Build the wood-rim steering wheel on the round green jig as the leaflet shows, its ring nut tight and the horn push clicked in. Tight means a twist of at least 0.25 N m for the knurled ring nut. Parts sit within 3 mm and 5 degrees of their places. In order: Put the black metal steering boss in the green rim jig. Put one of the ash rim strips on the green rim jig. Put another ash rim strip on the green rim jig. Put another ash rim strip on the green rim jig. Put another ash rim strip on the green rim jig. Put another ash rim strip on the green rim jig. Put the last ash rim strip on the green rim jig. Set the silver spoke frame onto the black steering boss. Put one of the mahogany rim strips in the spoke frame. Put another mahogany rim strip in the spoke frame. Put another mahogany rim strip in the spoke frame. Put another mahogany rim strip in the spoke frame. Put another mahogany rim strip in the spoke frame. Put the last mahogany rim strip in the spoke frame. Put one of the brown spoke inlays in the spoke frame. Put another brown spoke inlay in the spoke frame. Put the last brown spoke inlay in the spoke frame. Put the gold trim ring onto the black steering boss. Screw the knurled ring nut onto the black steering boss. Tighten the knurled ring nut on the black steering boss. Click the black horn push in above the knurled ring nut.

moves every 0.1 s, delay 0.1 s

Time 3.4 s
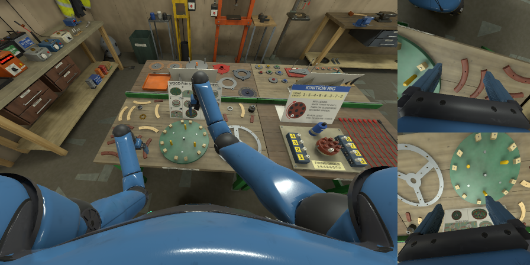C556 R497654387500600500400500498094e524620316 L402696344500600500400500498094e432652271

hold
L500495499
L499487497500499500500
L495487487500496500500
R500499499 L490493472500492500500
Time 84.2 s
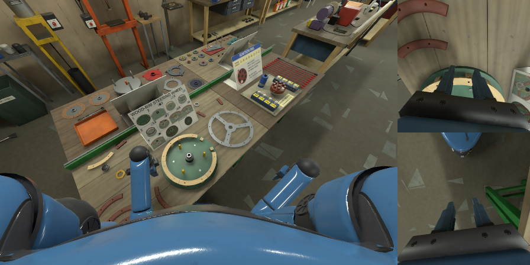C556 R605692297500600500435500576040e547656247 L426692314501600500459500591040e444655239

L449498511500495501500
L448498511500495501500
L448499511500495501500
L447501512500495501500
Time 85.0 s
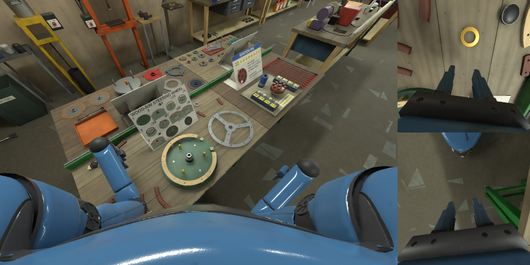C556 R605692297500600500435500576040e547656247 L381691324501600500447501585040e429653263

L449500510500495501500
L449500510500495501500
L448499512500495501500
L448500513500495501500
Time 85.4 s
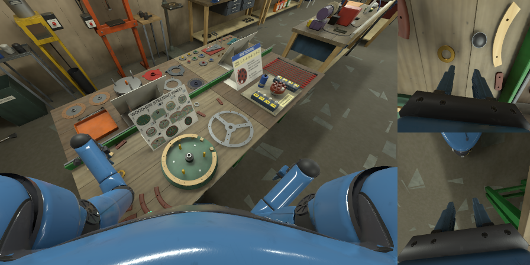C556 R605692297500600500435500576040e547656247 L356691330501600500440501580040e414647274

L449503512500495501500
L454511511501495501500
L462520510501495501500
L475525507500496501500
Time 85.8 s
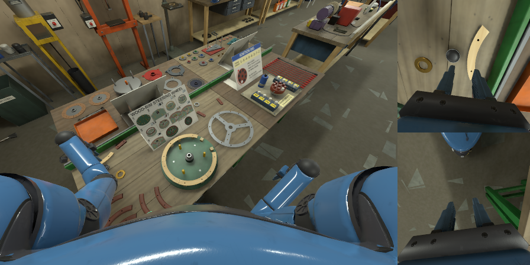C556 R605692297500600500435500576040e548656247 L337698334501600500434501575040e400637282

L488525503
L497519501501499501500
L500509501
hold
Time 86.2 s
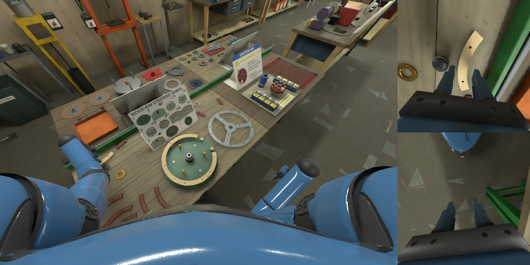C556 R605692297500600500435500576040e547656247 L335704334500600500433500574040e396634284

L500500500500500500500
hold
hold
L500509499
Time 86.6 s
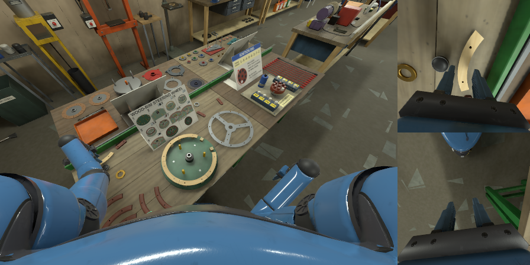C556 R605692297500600500435500576040e547656247 L335705334500600500433500574040e396634284

L501518498
L501520498
L500518498
L499512499
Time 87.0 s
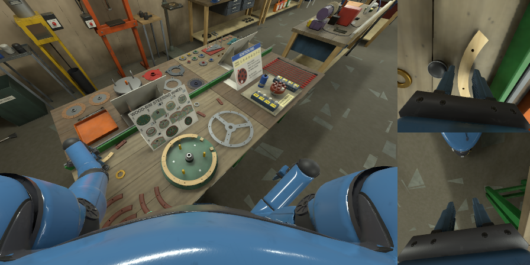C556 R605692297500600500435500576040e547656247 L336713334500600500433500574040e395633285

L499506500
L500503500
hold
hold
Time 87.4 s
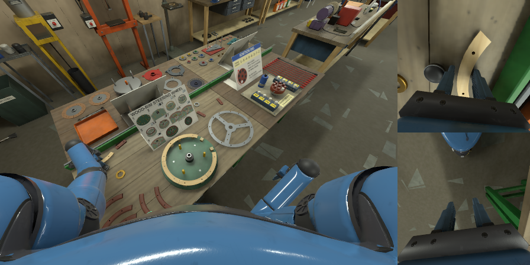C556 R605692297500600500435500576040e547656247 L335715334500600500433500574040e394632285

L500499500500500500460
hold
L500500500
hold
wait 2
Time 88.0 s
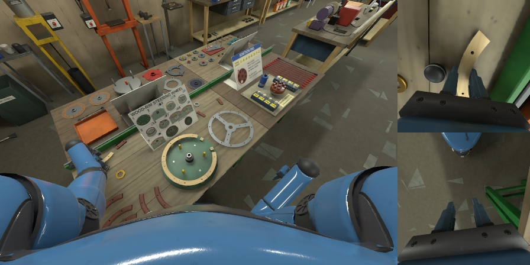C556 R605692297500600500435500576040e547656247 L335715334500600500433500574026e394632285

L500498500
L500491500
L500483499
L500474499
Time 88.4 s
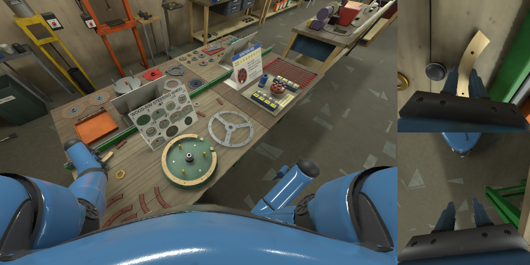C556 R605692297500600500435500576040e547656247 L335711333500600500433500574026e396634284

L500470500
L501480499
hold
hold
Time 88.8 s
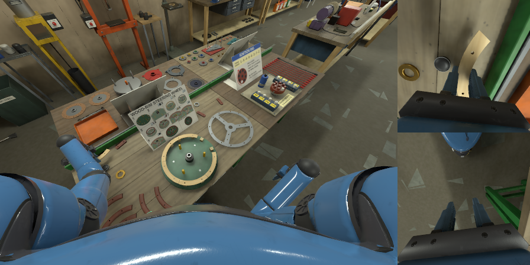C556 R605692297500600500435500576040e547656247 L335703333500600500433500574026e397635283

L499500501
L500498501
L503488500500497500500
L509479499500494500500
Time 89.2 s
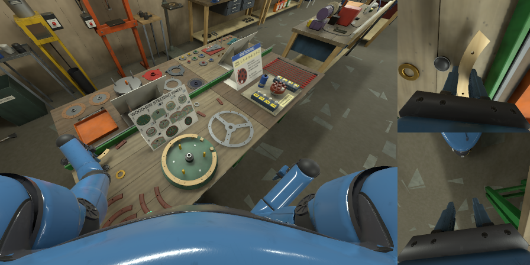C556 R605692297500600500435500576040e548656247 L336699333500600500430500572026e398636283

L521476500500492500500
L534480500500490500500
L545487498500489500500
L551494497499489499500
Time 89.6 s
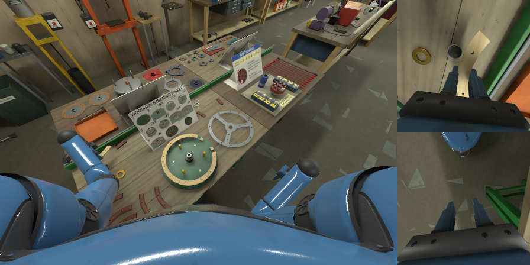C556 R605692297500600500435500576040e547656247 L352692333499600501420499560026e408643279

L552499498499488499500
L550500500500488499500
L550500501500488499500
L552500501500488499500
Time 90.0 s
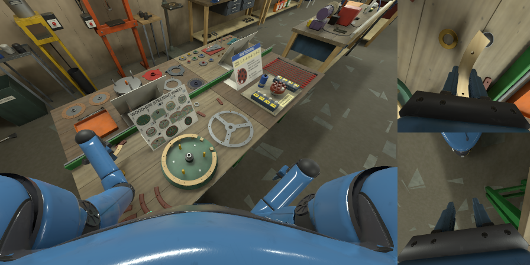C556 R605692297500600500435500576040e547656247 L375691333500600500410500544026e421650272

L555501500500488499500
L556501500500488499500
L555500501500488499500
L554500502500488499500
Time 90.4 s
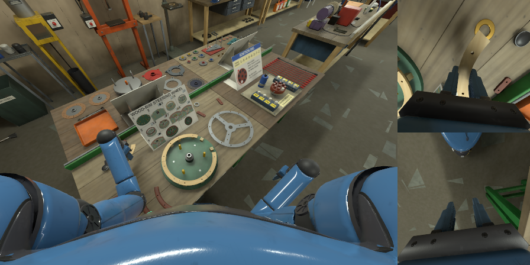C556 R605692297500600500435500576040e547656247 L399691333500600500404500527026e432653265

L553500503500488500500
L552500505500488500500
L552500507500488499500
L552501507500488499500
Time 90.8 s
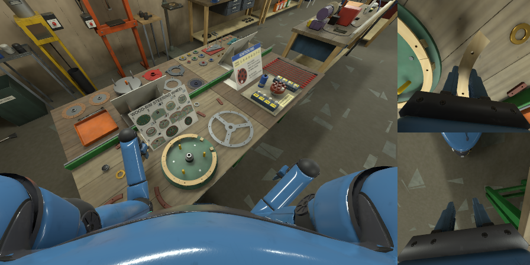C556 R605692297500600500435500576040e547656247 L423691336499600500400499508026e438655261

L552501507500488499500
L552500508500488499500
L552500510500488499500
L551500511500488499500
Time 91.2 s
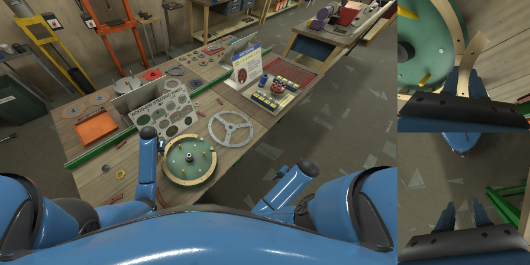C556 R605692297500600500435500576040e547656247 L445691340499600500401499490026e442654262

L552500510500488499500
L553500510500488499500
L551500513500488499500
L549499516500488499500
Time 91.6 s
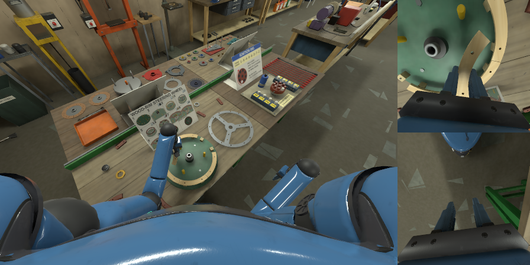C556 R605692297500600500435500576040e547656247 L468691345500600500404500471026e447653269

L550499519500487499500
L550500521500488500500
L549500522500488500500
L548501523501488499500
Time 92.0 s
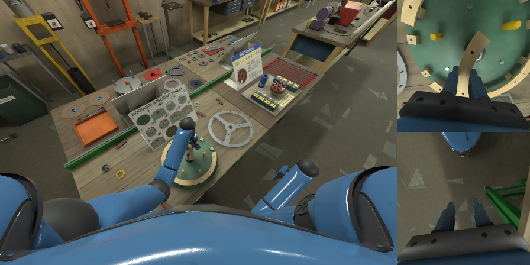C556 R605692297500600500435500576040e547656247 L490691354499600499411499454026e457648281

L548501524501488499500
L547501525500488499500
L541503525500489499500
L533508522501490500500
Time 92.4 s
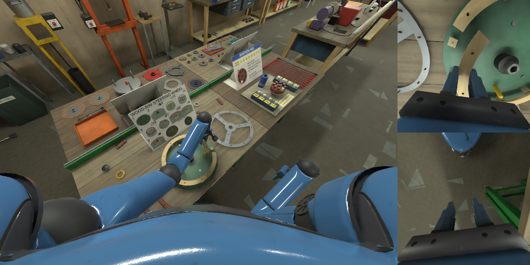C556 R605692297500600500435500576040e547656247 L507692363500600499420499440026e468638294

L520515515501493500500
L508518507501497499500
L502512503501499499500
L500503501
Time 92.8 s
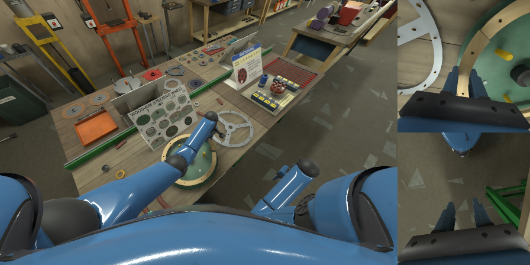C556 R605692297500600500435500576040e547656247 L513699367500600500424500435026e472633299

hold
hold
hold
hold
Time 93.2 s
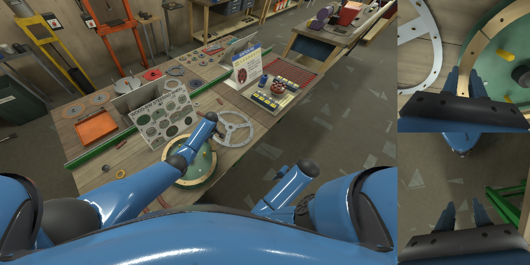C556 R605692297500600500435500576040e547656247 L513699367500600500424500435026e472633299

hold
L501500501
hold
L500499500
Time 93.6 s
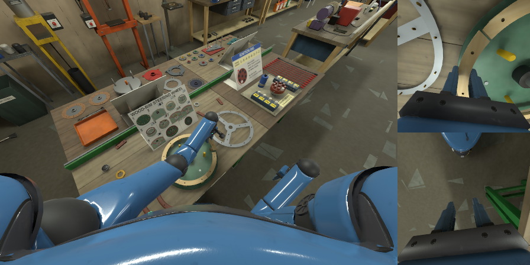C556 R605692297500600500435500576040e547656247 L513699368500600500424500435026e473633299

hold
hold
L499506497
L499511494
L498509494
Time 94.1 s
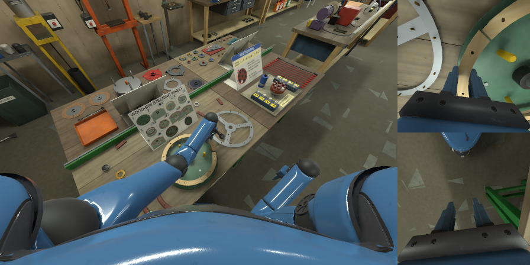C556 R605692297500600500435500576040e547656247 L513701366500600500424500435026e472634298

L497504496
L497502497
L498502498
L499503499
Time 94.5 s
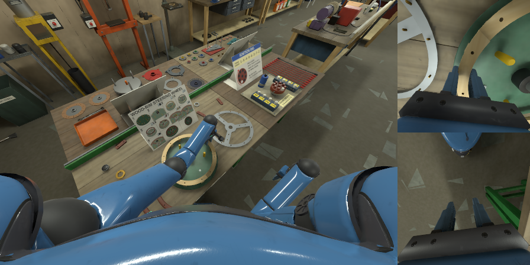C556 R605692297500600500435500576040e547656247 L511703365500600500424500435026e471635296

L500505499
L500506499
L499507498
L499504498
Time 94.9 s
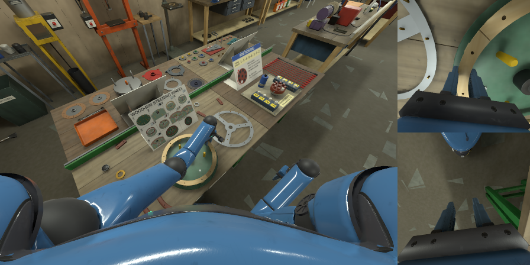C556 R605692297500600500435500576040e547656247 L511704366500600501424501435026e471635297

L499503498
L499502498
hold
hold
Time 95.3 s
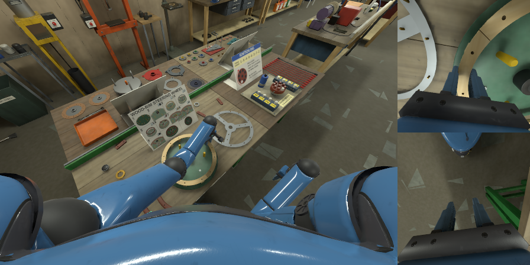C556 R605692297500600500435500576040e547656247 L511704365500600501424501435026e471635297

L499502498499500500514
hold
hold
L500501499
L500498500
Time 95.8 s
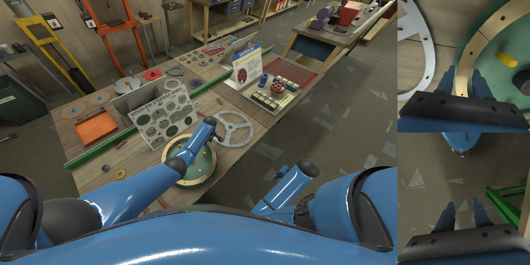C556 R605692297500600500435500576040e547656247 L511705365500600500424500435040e471635297

L501487500
L499476499500501500500
L490473493500507500500
L478476487500512500500
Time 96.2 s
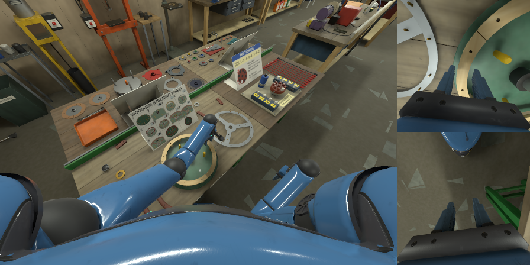C556 R605692297500600500435500576040e547656247 L509696364500600500421500438040e469637294

L466485481500515500500
L458493476500518500500
L455499474500519500500
L455501474500519501500
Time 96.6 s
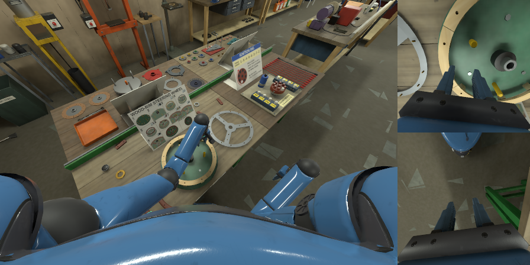C556 R605692297500600500435500576040e547656247 L493692354501600501408501461040e459647282

L456501475499519501500
L456500475499519501500
L456500475500518501500
L456500475500518501500
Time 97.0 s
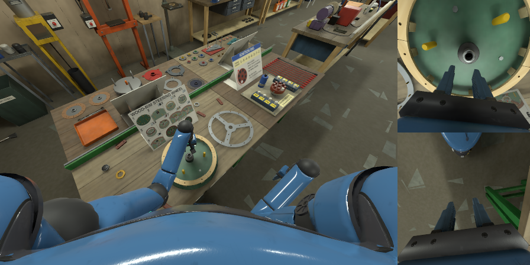C556 R605692297500600500435500576040e547656247 L473692343500600501401501488040e449653269

L457500475499519500500
L457500474499519500500
L456500474500519501500
L456500474500519501500
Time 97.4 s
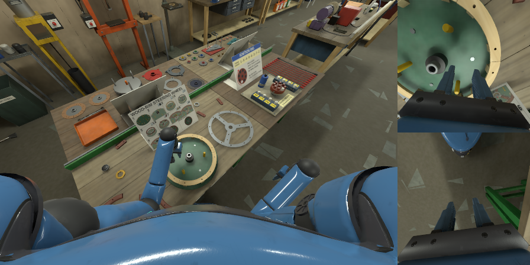C556 R605692297500600500435500576040e547656247 L454692332501600501402501517040e443655256

L455501474500518501500
L455502474500518501500
L455501475499519501500
L455500476499519501500
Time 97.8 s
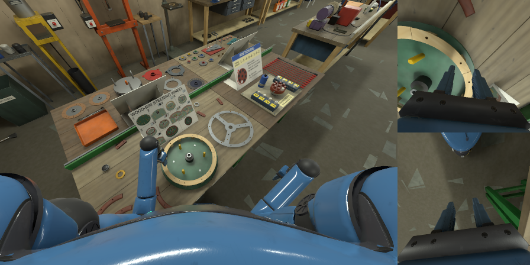C556 R605692297500600500435500576040e547656247 L434692321501600500410501545040e442656244

L456500476500519501500
L456499476500518501500
L455499475500518501500
L454499475500519501500
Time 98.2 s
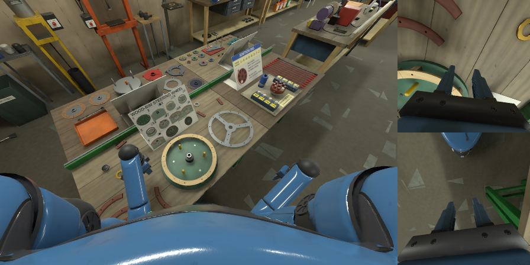C556 R605692297500600500435500576040e547656247 L415691310501600501427501568040e445655240

L454500474500519501500
L455500473499518501500
L458500474499517502500
L462500477500516501500
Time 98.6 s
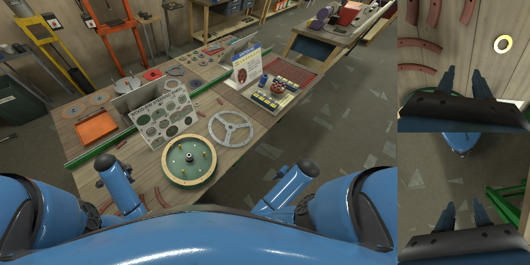C556 R605692297500600500435500576040e547656247 L395691298501600500448500586040e447656242

L470500482500512501500
L478500488499509501500
L488500494499505501500
hold
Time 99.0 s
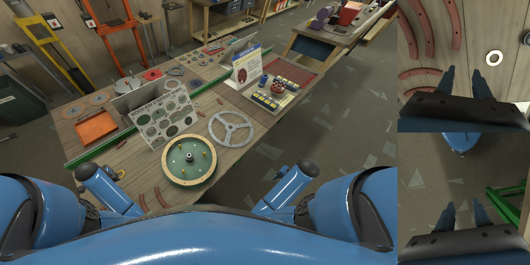C556 R605692297500600500435500576040e547656247 L386691293501600500461500592040e445656245

hold
hold
B500498503
L500500499 B499491512
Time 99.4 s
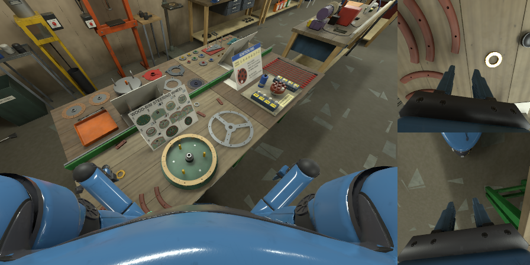C556 R605692297500600500435500576040e547656247 L386691293500600500461500592040e445656245

B497482524
B496474536
B495467546
B495460555
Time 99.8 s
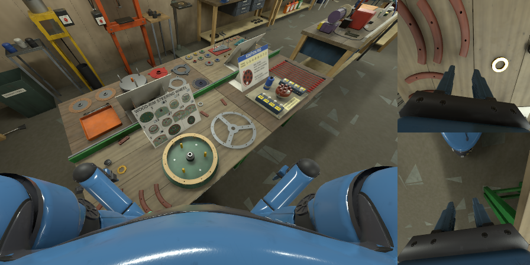C556 R606691297501600500435500576040e550656247 L386691292501600500461500592040e448656243

B495456562
L501499501 B495454566
B494453567
B494453565
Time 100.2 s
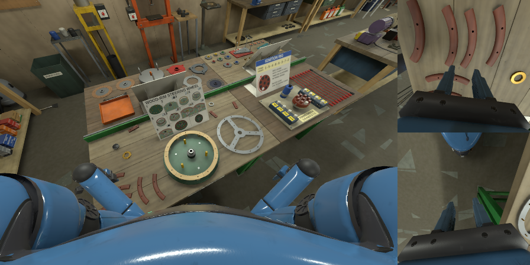C556 R605692297500600500435500576040e549656248 L386691293500600500461500592040e447656243

B495456561
B496461555
B496467547
B496475537
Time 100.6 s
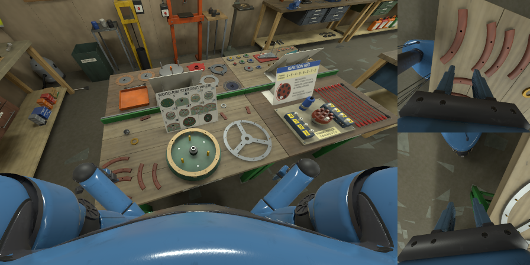C556 R605692298500600500435500576040e548656248 L385690293500600500461500592040e445656244

B497483525
B499492512
hold
hold
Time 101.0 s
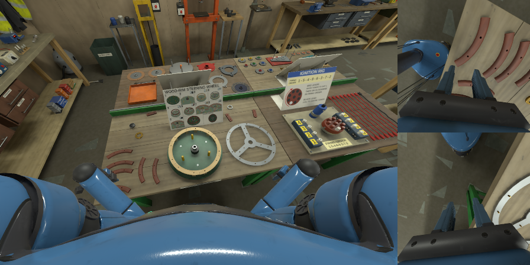C556 R605692297500600500435500576040e546656247 L385691293500600500461500592040e444656245

hold
hold
hold
R498500510500500500540
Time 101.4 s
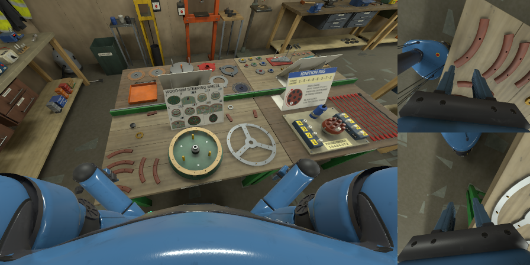C556 R605692297500600500435500576040e547656247 L386691293500600500461500592040e445656245

R494499521500500500540
R492499531500500500540
R491500538500500500540
R490499543500500500540
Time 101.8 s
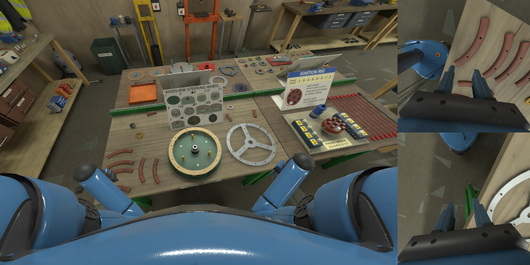C556 R602692310501600500435501576056e552656252 L386691293500600500461500592040e445656245

R489499546500500500538
R489499546
R490500545
R491500546
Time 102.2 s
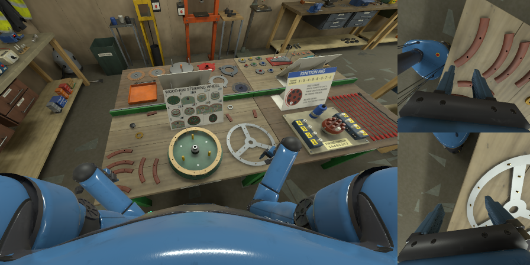C556 R598691328501600499435501576094e558654264 L385691293500600500461500592040e445656245

R491500548
R490500549
R489501549
R488504549
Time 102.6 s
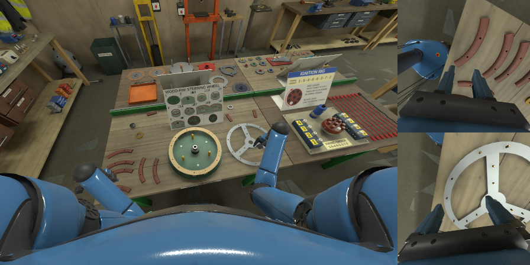C556 R593692350501600499435501576094e563649280 L386691293500600500461500592040e445656245

R488509548
R492518537
R497525525
R500524512
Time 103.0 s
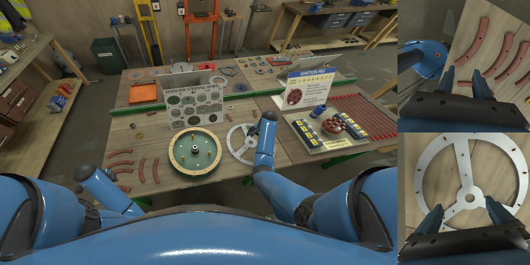C556 R589698368501600499435501576094e564643293 L386691292500600500461500592040e445656244

R501518503
R501510499
hold
hold
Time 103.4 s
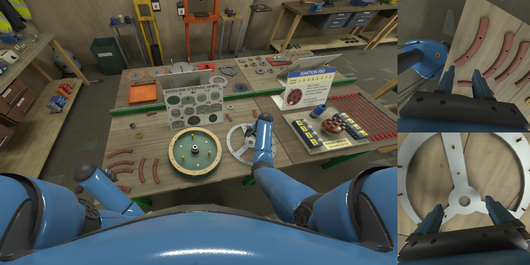C556 R589705370501600499435501576094e564642294 L385691293500600500461500592040e445656245

hold
hold
hold
R499509499
